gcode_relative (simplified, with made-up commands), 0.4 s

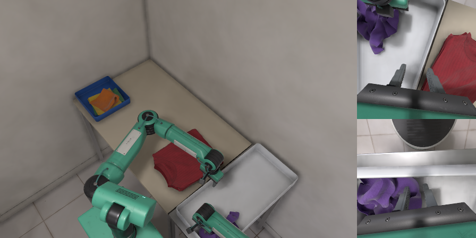R 397 -73 22, 0 0 -100, -14 99 0, 32. L 540 43 190, 0 0 -100, -9 100 0, 50. Base. Camera -3 -365 1543, 39 47 -79, 77 -64 0

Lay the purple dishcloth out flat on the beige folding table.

T1 G91 G1 X2.6 Y1.5 Z-0.3 A0.0 B0.0 C0.0 S34.5
